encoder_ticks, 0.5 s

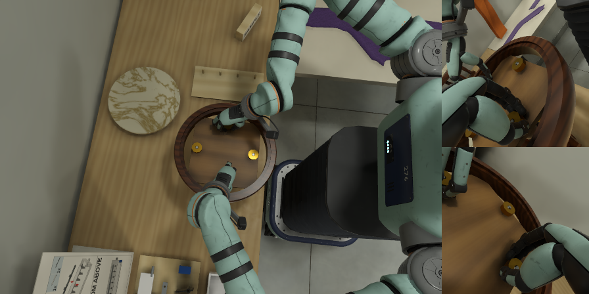R joints 96 56 -91 121 76 -79 113, 476 -90 986, -1 1 -100, 99 13 -1, 15, tips 15 29 103, 20 52 104, 6 60 106. L joints 81 51 -70 94 135 -73 -31, 469 64 986, 0 0 -100, 21 98 1, 12, tips 13 -30 103, 19 -49 104, 5 -61 105. Torso joints 266. Base. Camera 484 191 1841, 1 -25 -97, -99 -11 2
3145,2685,1010,3423,2910,1149,3331,15,15,29,103,20,52,104,6,60,106,2965,2627,1249,3112,3580,1223,1696,12,13,-30,103,19,-49,104,5,-61,105,266,0,0,2048

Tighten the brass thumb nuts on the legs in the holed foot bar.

3221,2585,952,3383,3075,919,3735,0,13,36,101,19,51,104,5,49,103,2983,2526,1266,2957,3764,945,1476,0,14,-37,101,19,-45,104,5,-53,103,266,0,0,2048
